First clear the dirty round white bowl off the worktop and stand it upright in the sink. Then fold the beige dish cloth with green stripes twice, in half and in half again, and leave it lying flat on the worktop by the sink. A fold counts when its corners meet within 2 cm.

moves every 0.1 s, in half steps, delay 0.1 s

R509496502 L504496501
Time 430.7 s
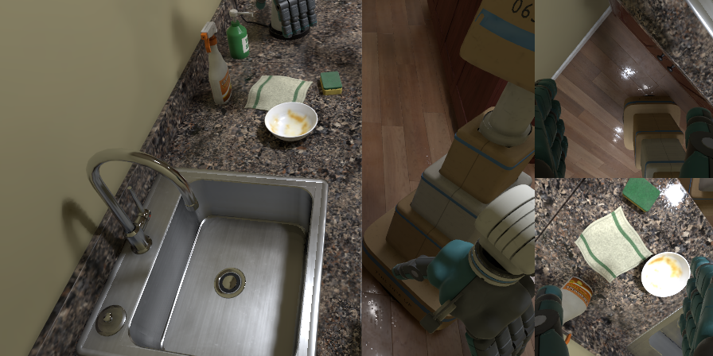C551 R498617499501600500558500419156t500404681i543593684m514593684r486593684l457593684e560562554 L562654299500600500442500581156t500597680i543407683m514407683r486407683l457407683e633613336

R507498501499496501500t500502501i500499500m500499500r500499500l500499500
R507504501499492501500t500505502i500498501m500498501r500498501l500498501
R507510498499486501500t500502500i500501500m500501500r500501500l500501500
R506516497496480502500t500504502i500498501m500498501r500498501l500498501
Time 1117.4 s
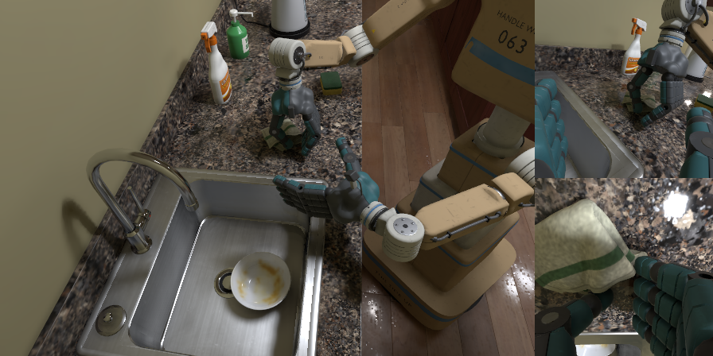C551 R506687439507598482600492495026t500472680i543524684m514524684r486524684l457524684e559651504 L516665391442511581578477558156t500597680i543407683m514407683r486407683l457407683e631651368

R501502499499490504500t500489500i500511501m500505500r500505500l500505500
R501502499497492503500i500511501
Rt500493500i500510501
R504504498499498501500i500509501
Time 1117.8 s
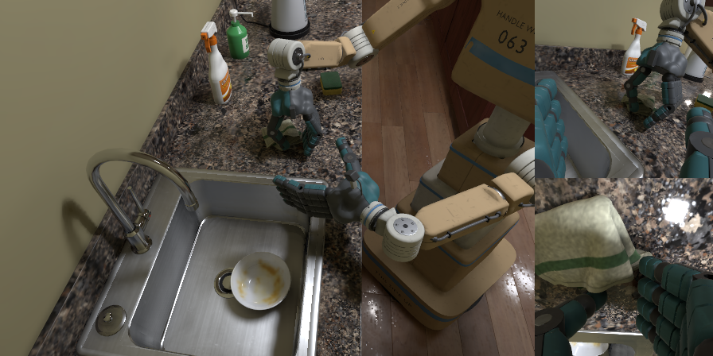C551 R506687439507598482600493502041t500463680i543530683m514530683r486530683l457530683e559651503 L516665391442511581578477558156t500597680i543407683m514407683r486407683l457407683e631651368

Rt500501500i500501500m500499500r500499500l500499500
Rt500506499i500498499m500497499r500497499l500497499
Rt500511498i500495499m500495499r500495499l500495499
Rt500513497i500495499m500495499r500495499l500495499
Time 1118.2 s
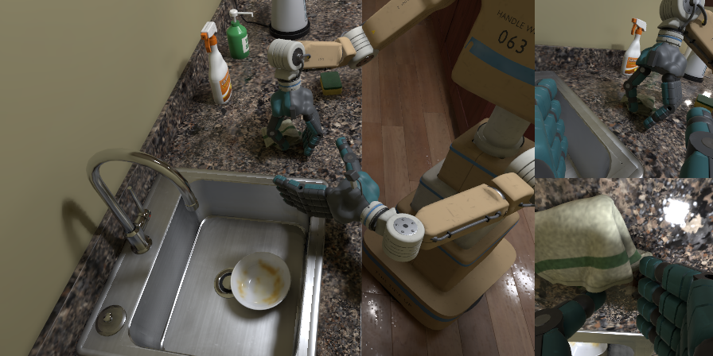C551 R506687439507598483600493503038t500465680i543529683m514529683r486529683l457529683e559651503 L516665392442511581578477558156t500597680i543407683m514407683r486407683l457407683e631651368

R503502500t500509498
Rt500504499
Rt500500501
Rt500498502i500499501m500499501r500499501l500499501
R501500501t500497502i500500501m500500501r500500501l500500501
R501494501t500497501
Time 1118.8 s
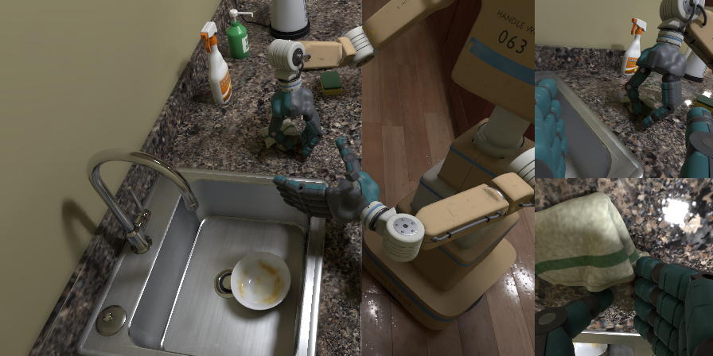C551 R506687439508598483600493502027t500472679i543525683m514525683r486525683l457525683e559651503 L516665391442511581578477558156t500597680i543407683m514407683r486407683l457407683e631651368

R503490500i500499500m500499500r500499500l500499500
R504484498i500499500m500499500r500499500l500499500
R507478495
R507472495
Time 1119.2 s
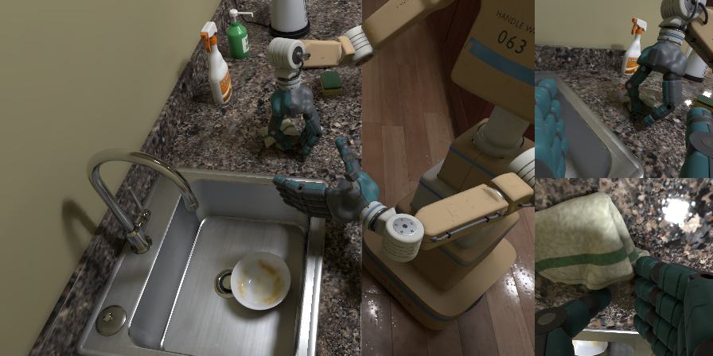C551 R506686439507598482600493502029t500470679i543525683m514525683r486525683l457525683e559651503 L515665391442511581578477558156t500597680i543407683m514407683r486407683l457407683e631651368

R506468497t500498501i500504501m500504501r500504501l500504501
R503462497t500497501i500506501m500506501r500506501l500506501
R501466499500506500500t500496501i500506500m500506500r500506500l500506500
R500478503497520500500
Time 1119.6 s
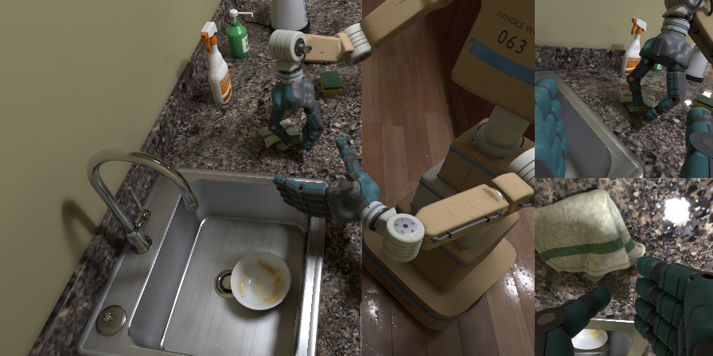C551 R507680438507598482600494502032t500469680i543527684m514527684r486527684l457527684e556649503 L516665391442511581578477558156t500597680i543407683m514407683r486407683l457407683e632652368

R499488507497530500500t500497500i500502500m500502500r500502500l500502500
R496490510497532500500
R498490509496530499500t500498500i500501500m500501500r500501500l500501500
R498492509496532499500i500501500m500501500r500501500l500501500
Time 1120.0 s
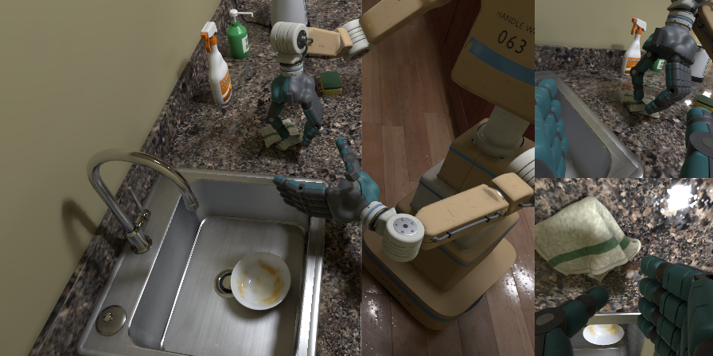C551 R505677439503598479598494484039t500466680i543531684m514531684r486531684l457531684e556647507 L516665391443511581578477558156t500597680i543407683m514407683r486407683l457407683e632652368

R498492509497532500500t500498500i500502500m500502500r500502500l500502500
R498492509497532500500
R498490509497532500500t500498500
R499490510496532499500i500501500m500501500r500501500l500501500
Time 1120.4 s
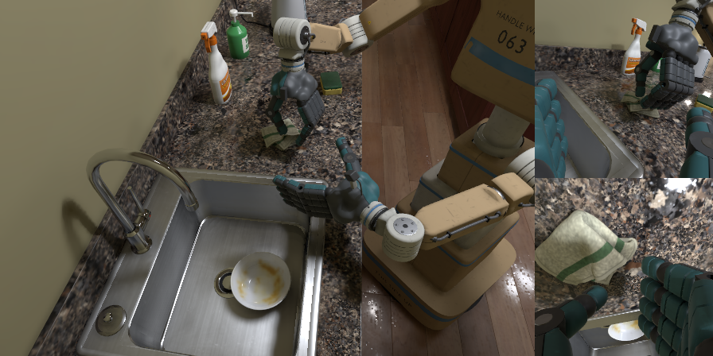C551 R504676441498597476591492460042t500465680i543532684m514532684r486532684l457532684e557646512 L516665391443511581578477558156t500597680i543407683m514407683r486407683l457407683e632652368

R499488507496530499500t500498500i500502500m500502500r500502500l500502500
R499488507497530500500
R499490507497532500500
R499492507497532500500
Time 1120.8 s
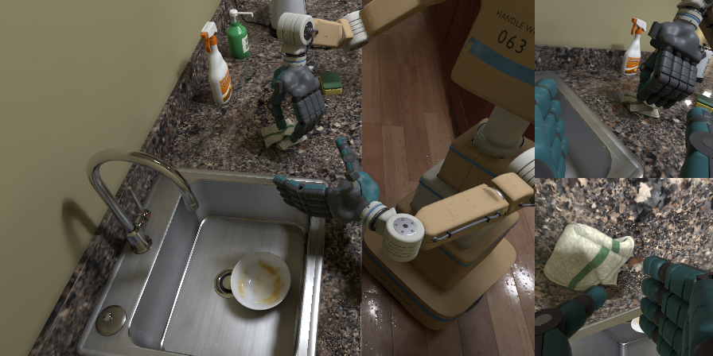C551 R503674443493597475579491440045t500463680i543534684m514534684r486534684l457534684e557645516 L516665392443511581578477558156t500597680i543407683m514407683r486407683l457407683e632651368

R498490509497532500500t500498500i500501500m500501500r500501500l500501500
R498488509497532500500
R498488509496530502500t500498500i500502500m500502500r500502500l500502500
R498490509497530500500
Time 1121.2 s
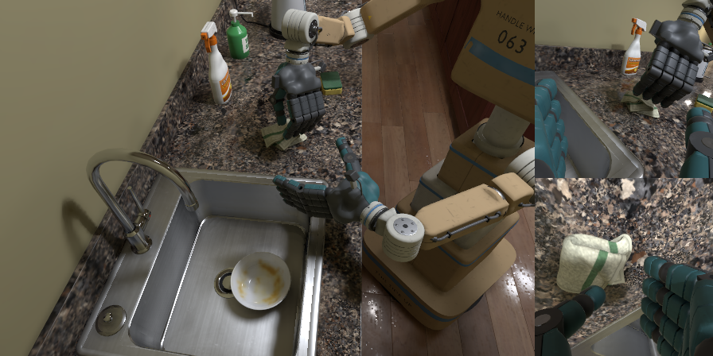C551 R502673445487596476562489422047t500462680i543535684m514535684r486535684l457535684e558644519 L516665391443511581578477558156t500597680i543407683m514407683r486407683l457407683e632651368

R498492509497526500500
hold
R501496501500504500500
hold
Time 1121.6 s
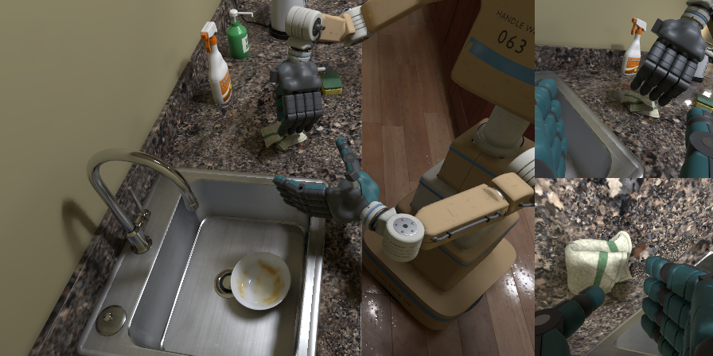C551 R501672446482595476548487413050t500461680i543536684m514536684r486536684l457536684e559644521 L516665391442511581578477558156t500597680i543407683m514407683r486407683l457407683e632651368

hold
hold
hold
Re502500491 Le491482495
R503498500e507496490 Le490472493
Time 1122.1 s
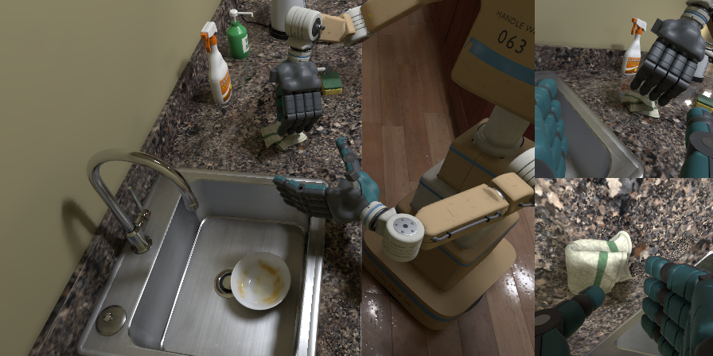C551 R501672446482596476547487413050t500461680i543536684m514536684r486536684l457536684e559644521 L516665391442511581578477558156t500597680i543407683m514407683r486407683l457407683e632651368

Re511494488 Le487462493
Re514492488 L504498498e486456492
Re515488487 Le484448491
Re518484487 L504498501e481442491
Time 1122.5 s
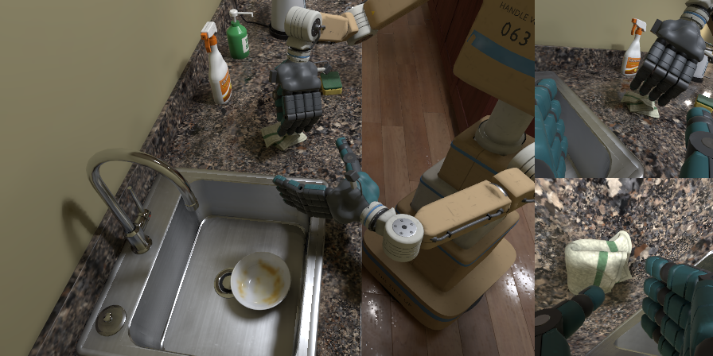C551 R501672446482596476547487413050t500461680i543536684m514536684r486536684l457536684e561642520 L515665391443511581578477558156t500597680i543407683m514407683r486407683l457407683e631646367

Re519484485 Le480438489
Re518482487 Le477434490
Re516480485 L506494500e474430487
Re515482487 Le471430487
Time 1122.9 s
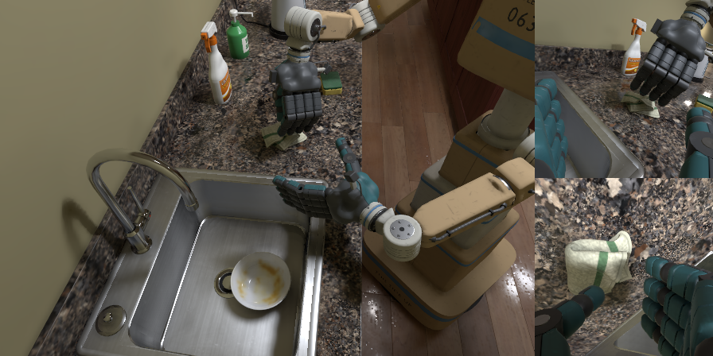C551 R501672446483596476547487413050t500461680i543536684m514536684r486536684l457536684e565638519 L515666392442510581578477558156t500597680i543407683m514407683r486407683l457407683e629635366

R504494498e511484488 Le471434487
Re507486487 L507494501e470440488
L507492501e476452491
hold
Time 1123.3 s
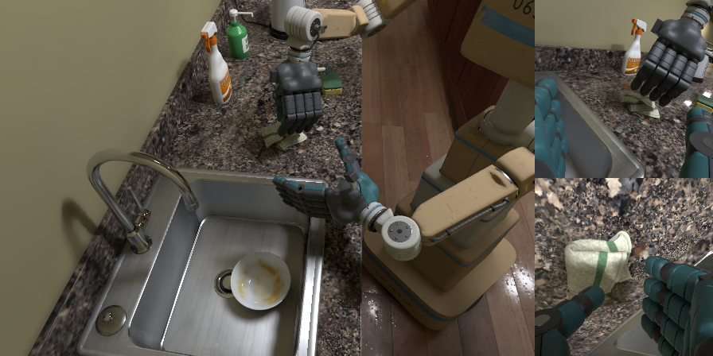C551 R501672446482596477547487413050t500461680i543536684m514536684r486536684l457536684e569635517 L515665391443510581578477558156t500597680i543407683m514407683r486407683l457407683e625624364

hold
hold
hold
hold
R504494498500502497500t500501500i500499500m500499500r500499500l500499500
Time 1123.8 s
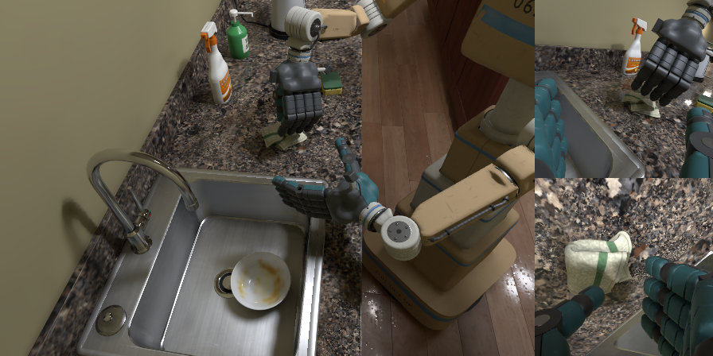C551 R501672446482596476547487413050t500461680i543536684m514536684r486536684l457536684e569634517 L515666391443511581578477558156t500597680i543407683m514407683r486407683l457407683e624622364

R506496497503504494500t500503500i500497500m500497500r500497500l500497500
R508496497502508491500i500498500m500498500r500498500l500498500
R510498495505512488500t500507498i500497499m500497499r500497499l500497499
R513496495506514484500t500504500i500495500m500495500r500495500l500495500
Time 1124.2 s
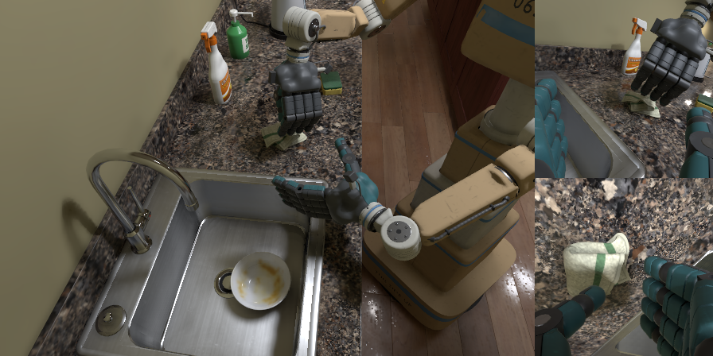C551 R502672446486596478544486411046t500462680i543535684m514535684r486535684l457535684e568634515 L515666391443511581578477558156t500597680i543407683m514407683r486407683l457407683e624622364

R515496495508516483500t500504499i500498499m500498499r500498499l500498499
R513498495508518483500t500509498i500495499m500495499r500495499l500495499
R510498495506518481500t500503500i500496500m500496500r500496500l500496500
R508498497506516481500t500503501
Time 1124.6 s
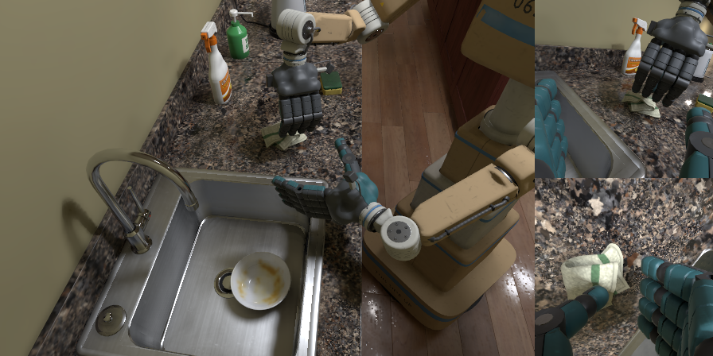C551 R504673445495599484531486406038t500467679i543531683m514531683r486531683l457531683e565634509 L515666391443511581578477558156t500597680i543407683m514407683r486407683l457407683e624622364

R507500498508516483500t500504502i500495501m500495501r500495501l500495501
R507502498508518483500t500503501
R507502498508518483500t500506500i500494500m500494500r500494500l500494500
R506502500506516484500t500505500i500495500m500495500r500495500l500495500
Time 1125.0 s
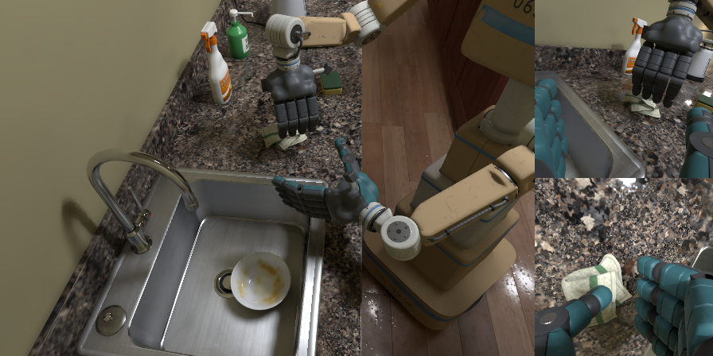C551 R505674444509599489515488402027t500472680i543525684m514525684r486525684l457525684e560632501 L515666391442511581578477558156t500597680i543407683m514407683r486407683l457407683e624622364

R504502498505516483500t500507500i500495500m500495500r500495500l500495500
R504506501505514486500t500505500i500495500m500495500r500495500l500495500
R503508500505512488500t500505500i500495500m500495500r500495500l500495500
R501514501t500505500i500495500m500495500r500495500l500495500
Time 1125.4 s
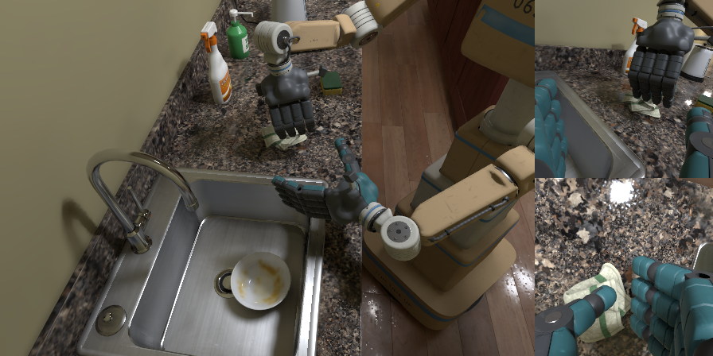C551 R506675444519598492504491400017t500477680i543520684m514520684r486520684l457520684e558630498 L515666391442511581578477558156t500597680i543407683m514407683r486407683l457407683e624622364

R502516504t500502500i500499500m500499500r500499500l500499500
R503514506t500507498i500497499m500497499r500497499l500497499
R503510503t500501500i500499500m500499500r500499500l500499500
Rt500505498i500498499m500498499r500498499l500498499
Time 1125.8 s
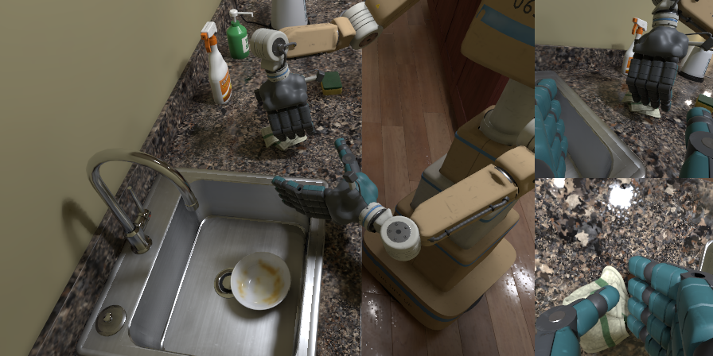C551 R505679445522597492500492400009t500481680i543516683m514516683r486516683l457516683e558631497 L515666391443511581578477558156t500597680i543407683m514407683r486407683l457407683e624622364

Rt500500501i500499500m500499500r500499500l500499500
R503496500t500502500
Rt500504499i500498500m500498500r500498500l500498500
Rt500499501i500500501m500500501r500500501l500500501
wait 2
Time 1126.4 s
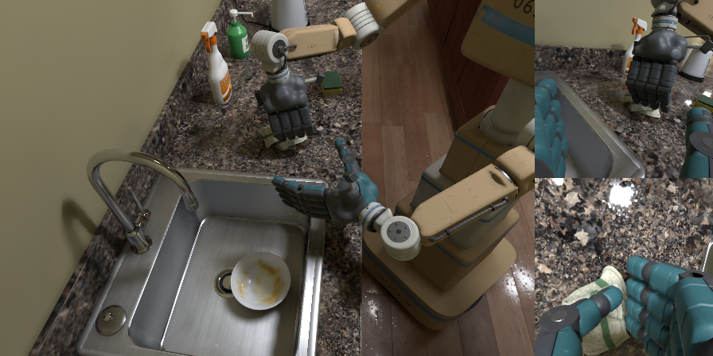C551 R505680445521597492501492400005t500484680i543514684m514514684r486514684l457514684e558631497 L515666391443511581578477558156t500597680i543407683m514407683r486407683l457407683e624622364

hold
Rt500499500
R501500501499498499500
R499504501
R497506500499498499500
R499506499499496499500
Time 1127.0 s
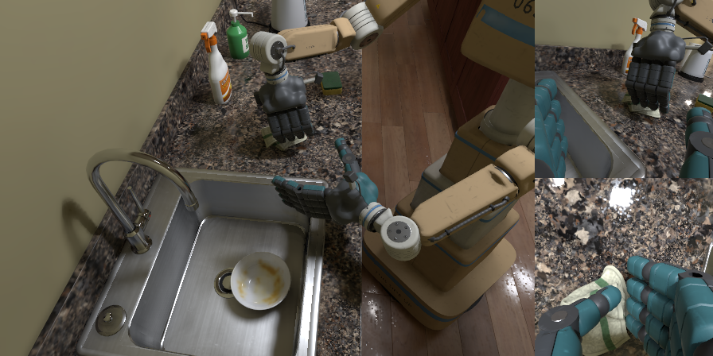C551 R505681445522597492502491400006t500483680i543514684m514514684r486514684l457514684e558631497 L515666391443511581578477558156t500597680i543407683m514407683r486407683l457407683e624622364

R501506499
R503506500500498500500
R503508500
R501508501499500499500
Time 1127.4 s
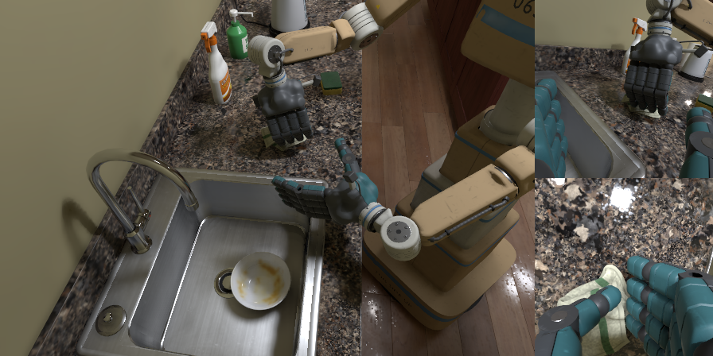C551 R504684445524597492504491401006t500483680i543514684m514514684r486514684l457514684e558631496 L515666391443511581578477558156t500597680i543407683m514407683r486407683l457407683e624622364

R501506501
R501504501
R503504500
R503504500499500499500
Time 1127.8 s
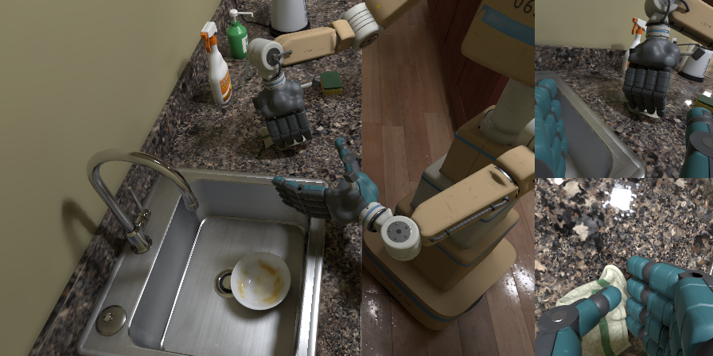C551 R504685445524597491504490401006t500483680i543514684m514514684r486514684l457514684e558631496 L515666391443511581578477558156t500597680i543407683m514407683r486407683l457407683e624622364

hold
Rt500499501l500500499
hold
R504502498t500498501
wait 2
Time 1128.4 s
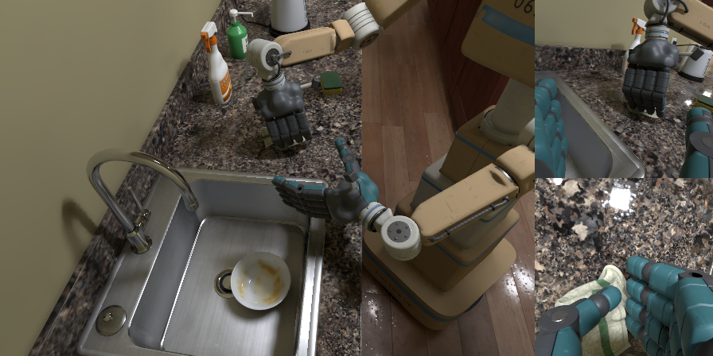C551 R504686445525596491504490401005t500483680i543514684m514514684r486514684l457514684e558631496 L515666391443511581578477558156t500597680i543407683m514407683r486407683l457407683e624622364

hold
R504502498507508498500t500496501i500503500m500503500r500503500l500503499
R504502498513516498500t500495501l500504499
R504502498510520498500t500492501i500505500m500505500r500505500l500507499
R507502501506520500500i500502500m500502500r500502500l500505499
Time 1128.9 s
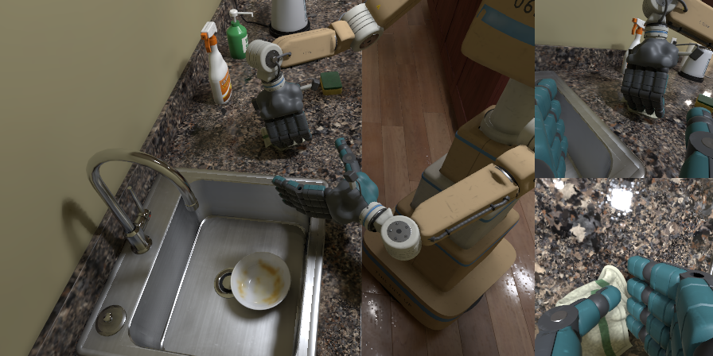C551 R504686444525597494496495400009t500482680i543516683m514516683r486516683l457516683e557630493 L515666391443511581578477558156t500597680i543407683m514407683r486407683l457407683e624622364

R507502504503518500500t500489500i500505500m500505500r500505500l500509499
R509504505501518499500t500491501i500503501m500503501r500503501l500507500
R510504504501518499500t500487501i500506501m500506501r500506501l500511500
R509502502501518499500t500489501i500504501m500504501r500504501
